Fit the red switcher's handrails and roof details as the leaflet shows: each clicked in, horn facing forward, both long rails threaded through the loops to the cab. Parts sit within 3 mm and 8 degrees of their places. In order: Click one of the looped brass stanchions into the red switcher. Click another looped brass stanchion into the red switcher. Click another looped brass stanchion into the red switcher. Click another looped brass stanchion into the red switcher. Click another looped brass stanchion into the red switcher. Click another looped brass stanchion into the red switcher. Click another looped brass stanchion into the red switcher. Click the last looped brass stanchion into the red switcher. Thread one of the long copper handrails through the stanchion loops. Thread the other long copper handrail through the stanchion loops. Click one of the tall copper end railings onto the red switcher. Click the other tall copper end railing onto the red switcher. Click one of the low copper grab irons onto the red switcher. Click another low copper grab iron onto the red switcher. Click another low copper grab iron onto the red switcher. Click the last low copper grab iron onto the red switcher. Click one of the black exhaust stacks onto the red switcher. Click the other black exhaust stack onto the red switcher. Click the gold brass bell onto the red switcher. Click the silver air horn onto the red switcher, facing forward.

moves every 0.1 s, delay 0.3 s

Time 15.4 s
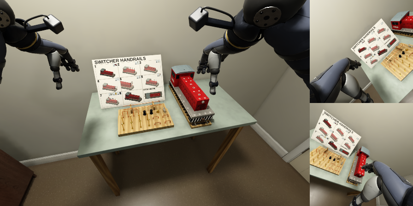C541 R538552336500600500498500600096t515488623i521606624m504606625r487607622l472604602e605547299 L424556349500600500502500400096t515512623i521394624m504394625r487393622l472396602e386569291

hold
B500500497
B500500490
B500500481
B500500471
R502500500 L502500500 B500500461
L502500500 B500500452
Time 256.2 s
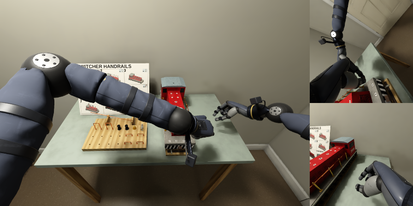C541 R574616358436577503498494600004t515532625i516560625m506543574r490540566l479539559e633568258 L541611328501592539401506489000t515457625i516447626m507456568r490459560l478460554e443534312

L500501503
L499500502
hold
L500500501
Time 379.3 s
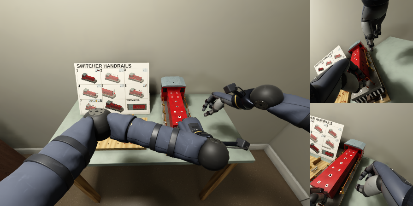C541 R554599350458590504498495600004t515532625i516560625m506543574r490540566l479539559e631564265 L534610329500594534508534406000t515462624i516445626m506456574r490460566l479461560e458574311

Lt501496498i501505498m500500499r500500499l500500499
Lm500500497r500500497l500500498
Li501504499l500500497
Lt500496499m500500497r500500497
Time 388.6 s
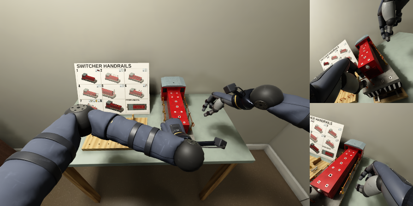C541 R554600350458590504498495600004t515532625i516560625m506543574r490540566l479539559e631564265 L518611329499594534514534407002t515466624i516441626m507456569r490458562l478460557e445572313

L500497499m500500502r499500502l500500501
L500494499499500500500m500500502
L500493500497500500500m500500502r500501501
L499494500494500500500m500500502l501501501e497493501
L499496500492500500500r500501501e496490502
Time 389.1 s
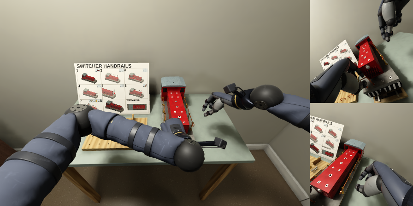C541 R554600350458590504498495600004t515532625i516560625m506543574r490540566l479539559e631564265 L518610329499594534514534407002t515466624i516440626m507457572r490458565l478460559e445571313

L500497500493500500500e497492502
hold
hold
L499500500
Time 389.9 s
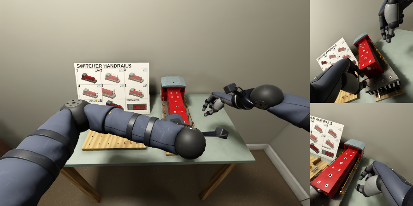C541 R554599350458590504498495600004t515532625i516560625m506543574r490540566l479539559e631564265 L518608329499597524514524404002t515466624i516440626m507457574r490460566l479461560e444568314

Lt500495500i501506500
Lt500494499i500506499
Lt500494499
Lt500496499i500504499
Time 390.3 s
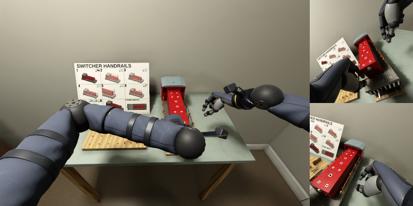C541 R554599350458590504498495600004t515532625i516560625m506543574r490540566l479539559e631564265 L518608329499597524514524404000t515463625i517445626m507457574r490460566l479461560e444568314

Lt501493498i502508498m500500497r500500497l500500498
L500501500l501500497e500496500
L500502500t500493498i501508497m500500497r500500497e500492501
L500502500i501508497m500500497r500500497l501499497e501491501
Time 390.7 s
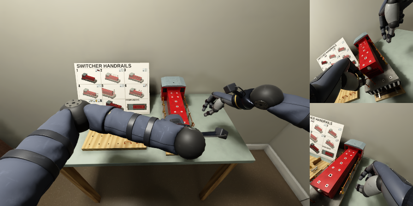C541 R554599350458590504498495600004t515532625i516560625m506543574r490540566l479539559e631564265 L518608329499597524514524404000t515459624i517448626m507457573r490460565l479461559e444568314

L500503500m500500497e500493501
L500503500t501494498i501506498m500500497r500500497l500500498
L500504499m500500497r500499497l500500498
L500505499t501494498m500500497
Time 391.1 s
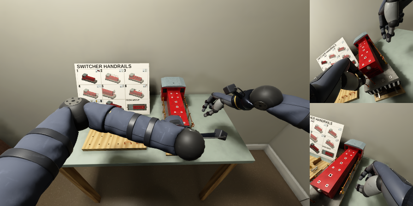C541 R554600350458590504498495600004t515532625i516560625m506543574r490540566l479539559e631564265 L518610329499597524514524404000t514458624i518451625m507457569r490460561l479460555e444566314

L499506500m500499498r500499498l500499498
L499506500m500499498r500499499
Lr500499499l500499499
hold
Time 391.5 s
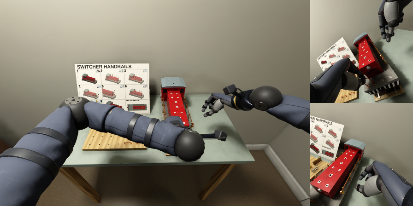C541 R554600350458590504498495600004t515532625i516560625m506543574r490540566l479539559e631564266 L518610329500597525515525404000t514458624i517450625m507456565r490459558l478460552e444566314

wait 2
L500504500
L500502500t501496499i501506498m500500501
L500501500r500500501l501500501
L500499500t501497499i500504499
Lt500499500i500501500r499500500l500500501
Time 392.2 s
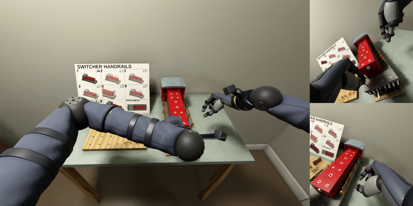C541 R554600350458591504498495600004t515532625i516560625m506543574r490540566l479539559e631564266 L518610329500597525514524404000t514458624i517450625m507456564r490458558l478459552e444566314

L499499500t500504500i499494500m500501502r500501502l500501501
Lt501506500i499489501m500501505r500502503l500501502
Lt501506500i499491500m500500506r501502504
Li499495500m500500505r500502503l500500502
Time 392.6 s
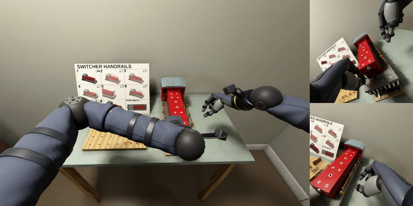C541 R554600350458590504498495600004t515532625i516560625m506543574r490540566l479539559e631564265 L518610329499597524514524404000t514460624i517448625m507456566r490459559l478460554e444565314

Lr500500502
Lt500501500m499500502r500500502l500500502
Lm499500502r500500502
L500502500503501500500r500499503l501501503
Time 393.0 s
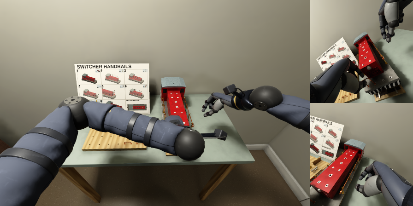C541 R554600350458590504498495600004t515532625i516560625m506543574r490540566l479539559e631564265 L518609329499597524514524404002t515465624i516441625m507456572r490461563l478460556e444565314

L500504499506502500500m500500501r500499502
L500505499506502501500
L500504500505501501500l500500501
hold
L500501500
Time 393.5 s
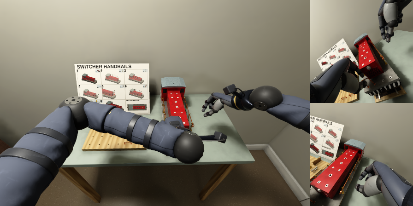C541 R554600350458590504498495600004t515532625i516560625m506543574r490540566l479539559e631564265 L518611329499595530512530405002t515466624i516441625m506456574r490460566l479461559e444566314

hold
Lt500495500i501504500
hold
Lt500495500i500505500
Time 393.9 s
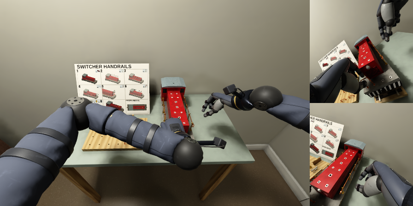C541 R554600350458590504498495600004t515532625i516560625m506543574r490540566l479539559e631564265 L518611329499595533512532406002t515466624i516441625m506456574r490460566l479461560e445566314

Lt500495500i500504500
Lt500501500i500505500
Lt500498499i500503499
Lt501496498i501504498m500500497r500500498l500500498
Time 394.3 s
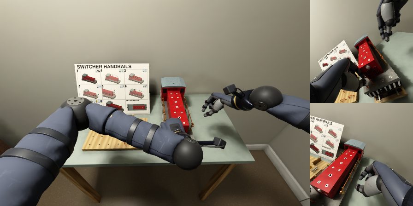C541 R554600350458590504498495600004t515532625i516560625m506543574r490540566l479539559e631564265 L518611329499595532512532406000t515461625i516445626m506456574r490460566l479461560e445566314

Lt501492498i501505498r500500497
Lm500500497l500500497
Lm500500497r500500497
Ll500499498
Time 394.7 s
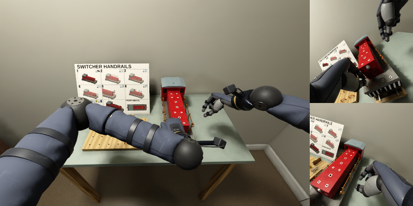C541 R554600350458590504498495600004t515532625i516560625m506543574r490540566l479539559e631564265 L518611329499595532512532406000t515462625i517449626m506456571r490460564l479461557e445566314

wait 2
L500499500
Lm500500499r500499499
L500499500
L500499500
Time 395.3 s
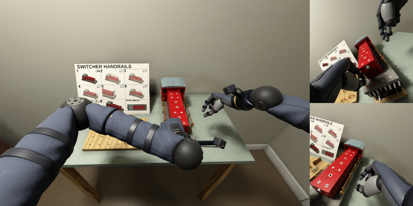C541 R554600350458590504498495600004t515532625i516560625m506543574r490540566l479539559e631564265 L518611329499595532512532406000t515462625i517449626m506456569r490460562l478460555e445566314

hold
hold
hold
hold
hold
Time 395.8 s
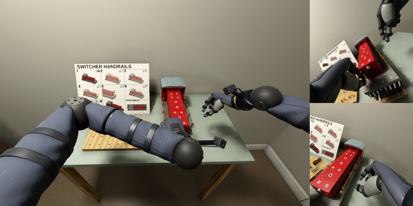C541 R554600350458590504498495600004t515532625i516560625m506543574r490540566l479539559e631564265 L518611329499595532512532406000t515462625i517449626m506456568r490459561l478460555e445566314

L500498500t501491498l500500499
L500496500m500500499r500500499
L500495499
L500494499t502490497r499500499l500500499
L500492500m500500499
L499491500e500491501
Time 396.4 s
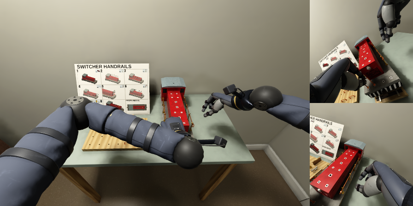C541 R554600350458590504498495600004t515532625i516560625m506543574r490540566l479539559e631564265 L518610329499595532512532406000t515462625i517448626m506456567r490459560l478460554e445565314

L499490500e501487501
L500490500e501486501
L500491500e500486501
L500493500e500487501
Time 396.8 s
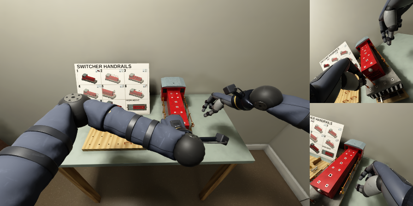C541 R554600350458590504498495600004t515532625i516560625m506543574r490540566l479539559e631564265 L518606329499595533512532406000t515461625i517448626m506456567r490459560l478460554e445562314

L500495500e501488500
Le501489500
L500501500e501491500
L500504499e502493500
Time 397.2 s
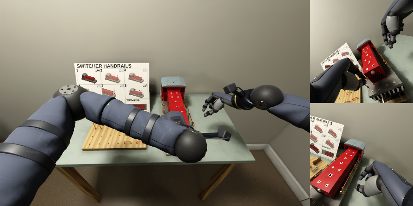C541 R554599350458590504498495600004t515532625i516560625m506543574r490540566l479539559e631564265 L518602329499595532512532406000t515461625i517448626m506456567r490459560l478460554e445555314

L500505500
L500507500
L500508500
L500507500
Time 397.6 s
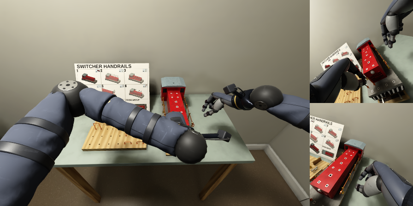C541 R554601350458591504498495600004t515532625i516560625m506543574r490540566l479539559e631564265 L518605329499595533512532406000t515461625i517448626m506456567r490459560l478460554e446553314

L499505500
hold
L500501500
hold
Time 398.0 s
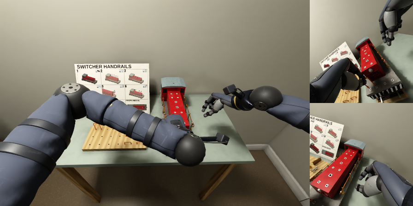C541 R554601350458590504498495600004t515532625i516560625m506543574r490540566l479539559e631564265 L518607329499595532512532406000t515461625i517448626m506456567r490459560l478460554e446555314

hold
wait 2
L499500500498499498500
L498501500496498497500
hold
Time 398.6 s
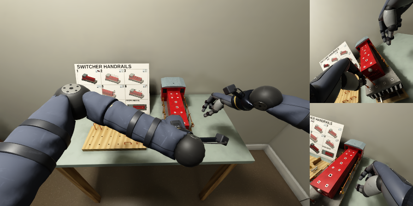C541 R554600350458590504498495600004t515532625i516560625m506543574r490540566l479539559e631564265 L518608329499595532512532406000t515461625i517448626m506456567r490459560l478460554e446556314

L499501500
L500500500
hold
hold
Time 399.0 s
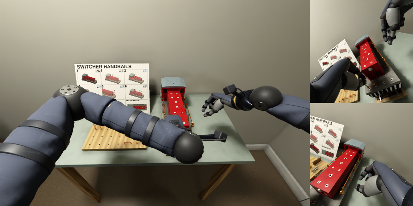C541 R554600350458591504498495600004t515532625i516560625m506543574r490540566l479539559e631564265 L518608329501596529514529405000t515461625i517448626m506456567r490459560l478460554e445557314

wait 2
L500500500
L500501500
hold
L500502500
L500503500
L500503500
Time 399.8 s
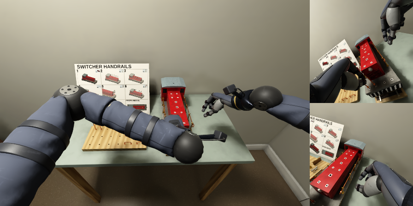C541 R554600350458590504498495600004t515532625i516560625m506543574r490540566l479539559e631564265 L518608329501596529514529405000t515461625i517448626m506456567r490459560l478460554e445557314

L500503500
L500503500
L500503500
L500504500
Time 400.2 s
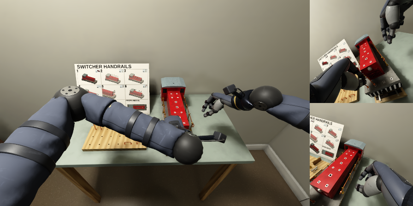C541 R554600350458590504498495600004t515532625i516560625m506543574r490540566l479539559e631564265 L518609329501596529514529405000t515461625i517448626m506456567r490459560l478460554e445558314

hold
L499502499t501493498i500503499
Lt500498499i500501500
Lt500501500i500499500
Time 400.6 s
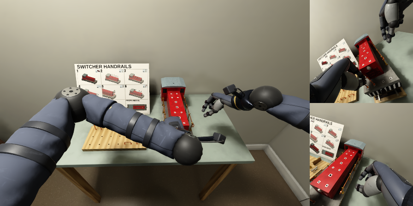C541 R554600350458590504498495600004t515532625i516560625m506543574r490540566l479539559e631564265 L518611329501596529514529405000t515461625i517448626m506456567r490459560l478460554e445558314

L500500500t500502500i500498501
Lt500503500i499496501
Lt500504500i499495501
Lt500504500i499493500m500500503r500500502l500500502
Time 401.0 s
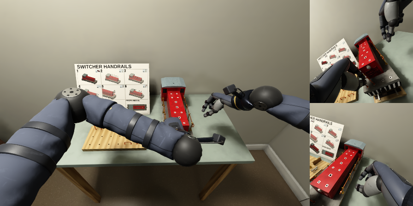C541 R554600350458590504498495600004t515532625i516560625m506543574r490540566l479539559e631564265 L518611329501596529514529405000t515463625i517448626m506456567r490459560l478460554e445559314

Lt500502499i500496499m500500505r500499503l500500503
Lt500500499m500500506r500500503
Lm500500504
Lt500499500r500500502l500500502
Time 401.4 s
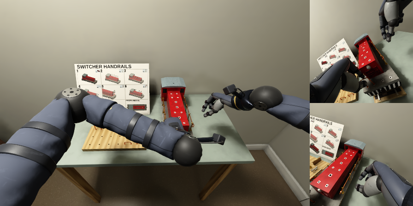C541 R554600350458590504498495600004t515532625i516560625m506543574r490540566l479539559e631564265 L518611329501596529514529405002t515467625i516444627m506456568r490459561l478460555e445559314

Lm500500501r500500502
Lm500500501
Lr500501501l501500501
Lr500501501
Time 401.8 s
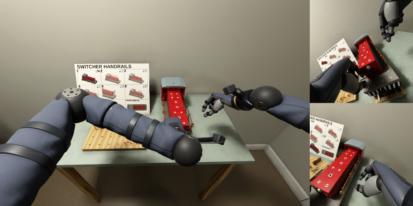C541 R554600350458590504498495600004t515532625i516560625m506543574r490540566l479539559e631564265 L518611329501596529514529405003t515466624i516441626m506456573r490459564l478460558e445559314

L500498500499500500500l501501501
L500496499498500501500r500500501
L500494499497500501500
L501494499496500501500e501493501
hold
